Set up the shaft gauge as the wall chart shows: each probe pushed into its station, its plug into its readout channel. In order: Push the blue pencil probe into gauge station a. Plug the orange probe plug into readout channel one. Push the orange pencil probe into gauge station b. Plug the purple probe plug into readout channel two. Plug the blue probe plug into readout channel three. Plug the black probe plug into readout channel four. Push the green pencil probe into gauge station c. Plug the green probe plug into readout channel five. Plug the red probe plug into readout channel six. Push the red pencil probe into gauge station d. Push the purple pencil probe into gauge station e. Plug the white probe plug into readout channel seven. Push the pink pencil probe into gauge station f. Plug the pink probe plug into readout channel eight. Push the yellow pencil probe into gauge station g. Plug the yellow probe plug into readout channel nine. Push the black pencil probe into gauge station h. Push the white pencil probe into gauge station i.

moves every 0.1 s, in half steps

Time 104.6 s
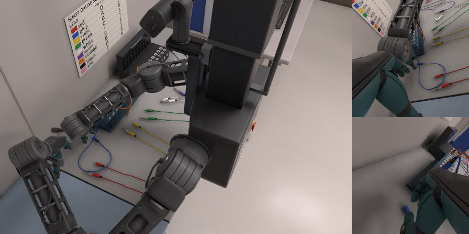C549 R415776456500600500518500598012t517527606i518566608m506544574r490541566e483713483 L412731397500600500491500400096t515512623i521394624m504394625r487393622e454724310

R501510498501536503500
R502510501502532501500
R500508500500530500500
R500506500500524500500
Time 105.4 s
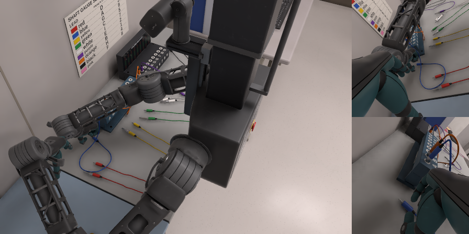C549 R415778456501600500550500587012t517527606i518566608m506544574r490541566e482714470 L412731397500600500491500400096t515512623i521394624m504394625r487393622e454724310

hold
Re497486503
hold
Re495482502
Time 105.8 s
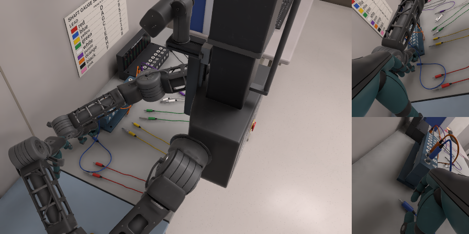C549 R415779456500600500549500587012t517527606i518566608m506544574r490541566e482712470 L412731397500600500491500400096t515512623i521394624m504394625r487393622e454724310

hold
R500500500
hold
hold
R500500500500502500500i500501500
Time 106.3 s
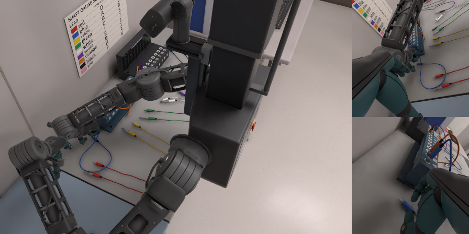C549 R415779456500600500549500587012t517527606i518566608m506544574r490541566e481711471 L412731397500600500491500400096t515512623i521394624m504394625r487393622e454724310

R505504504500508500500
R509508506500512500500
R513512511499518502500
R515514512501522503500t500499500i499501499
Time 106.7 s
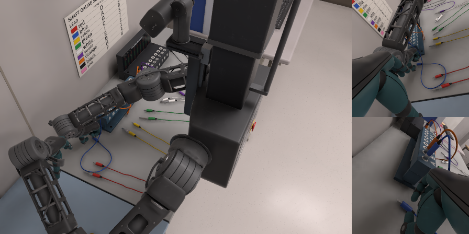C549 R416780457500600500555500583012t517527606i518567608m506544574r490541566e482712472 L412731397500600500491500400096t515512623i521394624m504394625r487393622e454724310

R515516512502520501500
R513520510500516500500i500501500
R508524507500510500500
R503524503
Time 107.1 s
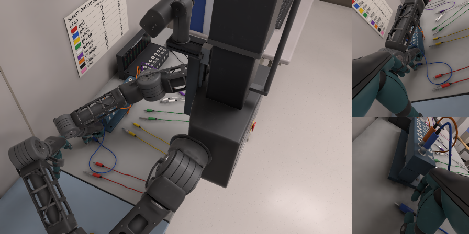C549 R419784460500600500566500575014t517527606i517568608m506544574r490541566e483715473 L412731397500600500491500400096t515512623i521394624m504394625r487393622e454724310

R502514501
hold
hold
hold
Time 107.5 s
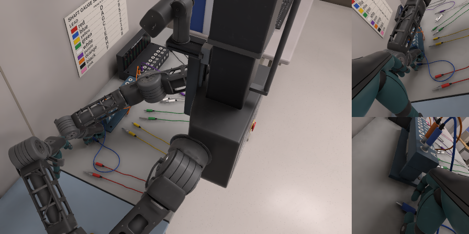C549 R419786460500600501567500574014t517527606i517568608m506544574r490541566e483715472 L412731397500600500491500400096t515512623i521394624m504394625r487393622e454724310

hold
R500504500
R500508500
R499508497
R498508499
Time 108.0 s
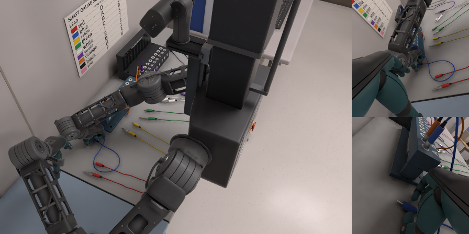C549 R419788460500600501567500574014t517527606i517568608m506544574r490541566e483716471 L412731397500600500491500400096t515512623i521394624m504394625r487393622e454724310

R500508500
R502508501
R500508500
R500508500
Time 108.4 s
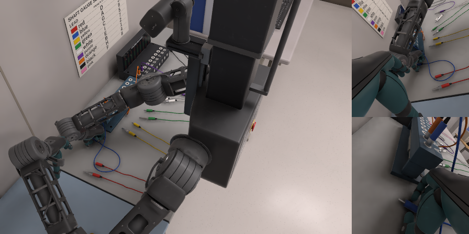C549 R419789460500600501567500574014t517527606i517568608m506544574r490541566e483716469 L412731397500600500491500400096t515512623i521394624m504394625r487393622e454724310

R500508500
R500508500
R500500500
Rt501499501
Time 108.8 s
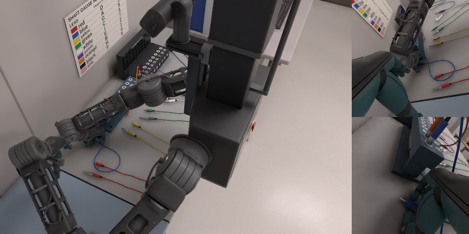C549 R419790460500600501567500574014t517527606i517568607m506544574r490541566e483717469 L412731397500600500491500400096t515512623i521394624m504394625r487393622e454724310

hold
R500500500
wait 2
R504498501t500502500i500498500
R506498502t500505499i500496499m500500498r500500498
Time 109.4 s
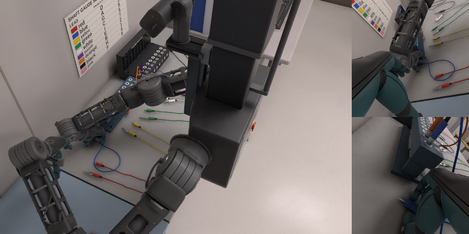C549 R420790460500600501567500574014t517526606i517567608m506544574r490541566e483717470 L412731397500600500491500400096t515512623i521394624m504394625r487393622e454724310

R505502504t500507498i501493498m500500497r500500497
R502506501m500500497r500500497
Rt500497501i500502501m500500502r500500502
Rm500500502
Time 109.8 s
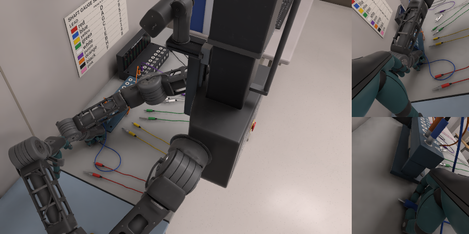C549 R420790460500600501567500574005t517532605i518562606m506543571r490540564e484717471 L412731397500600500491500400096t515512623i521394624m504394625r487393622e454724310

Rt500494502i499505502m500500502r500500502
Rt500502501i500496501m500500501
Ri500496501
Rt500504500i500495500
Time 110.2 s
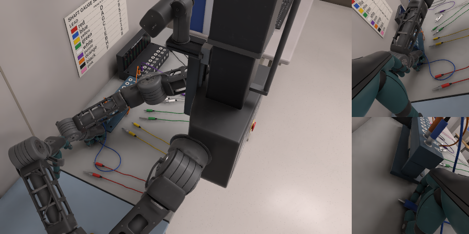C549 R420790460500600501567500574007t517531606i518562608m506543574r490540566e483717471 L412731397500600500491500400096t515512623i521394624m504394625r487393622e454724310

Rt500503500i500495500
Rt500503500
Ri500496500
Rt501501499i501497499
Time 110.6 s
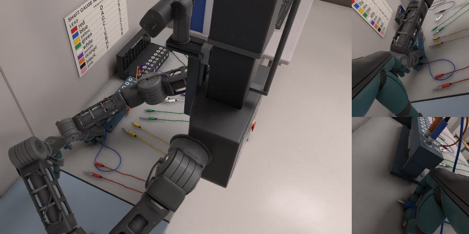C549 R420790460500600501567500574002t517534606i518559608m506543574r490540566e483717471 L412731397500600500491500400096t515512623i521394624m504394625r487393622e454724310

Rt501508496i502491496m500500498r500500497
Rt502514492i503486492m500500497
Rt502516492i503485492m500500497r500500497
Ri503486492m500500497r500500497e504512500
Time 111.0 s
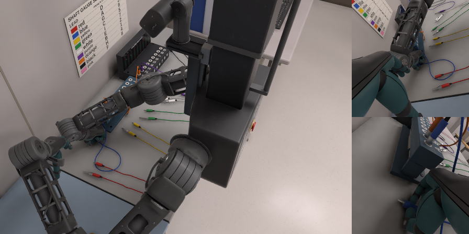C549 R420790460500600501567500574000t518535605i519556607m506543571r490541563e483717471 L412731397500600500491500400096t515512623i521394624m504394625r487393622e454724310

Rm500500497r500500497e508520497
Ri503485492m500500497r500500497
R501502498m500500497r500501497e509516493
Re510520491
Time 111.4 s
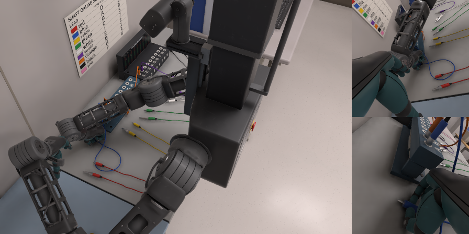C549 R420790460500600501567500575000t518535606i519556608m506543567r490541559e485721470 L412731397500600500491500400096t515512623i521394624m504394625r487393622e454724310

R500502500t502516491i503485490m500500497r500501498e512518492
hold
Rm500501498r500501498
hold
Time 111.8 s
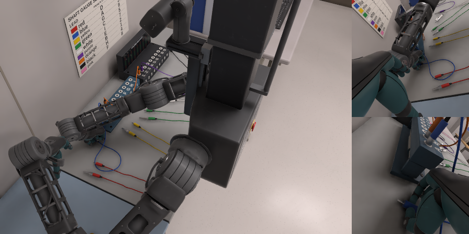C549 R420790460500600501567499574000t518535606i519556607m506544564r490542556e486723469 L412731397500600500491500400096t515512623i521394624m504394625r487393622e454724310

hold
R500488500e495486517
R501474498e489474528
R497468497500494500500e490474526
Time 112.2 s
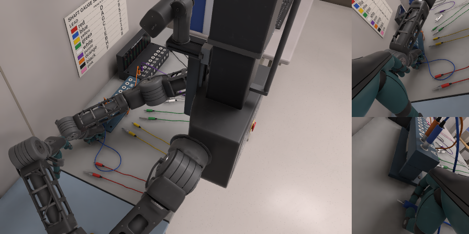C549 R420787460500600501567500574000t518535606i519556608m506544564r490543556e485720472 L412731397500600500491500400096t515512623i521394624m504394625r487393622e454724310

R494470489498486499500e492478514
R491482484498478499500e495486507
R490492481498470499500
R490496481500464500500
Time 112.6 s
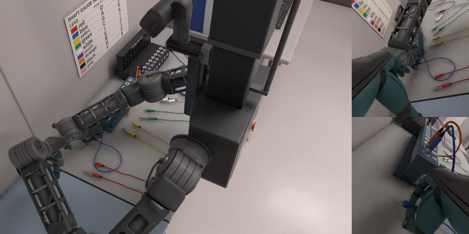C549 R418783457500600500554500584000t518535606i519556608m506544564r490543556e483717474 L412731397500600500491500400096t515512623i521394624m504394625r487393622e454724310

R490498483500462500500
R490500481500462500500
R490500481500464500500
R490500481500464500500
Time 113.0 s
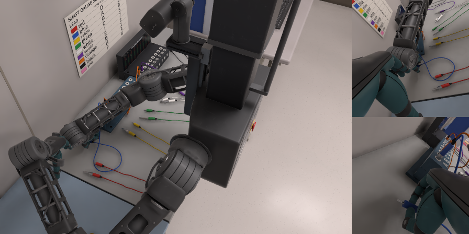C549 R416783452499600500524500597000t518535606i519556608m506544564r490543556e483717476 L412731397500600500491500400096t515512623i521394624m504394625r487393622e454724310

R493498486500472500500
R496498494
R498500499500496500500
hold
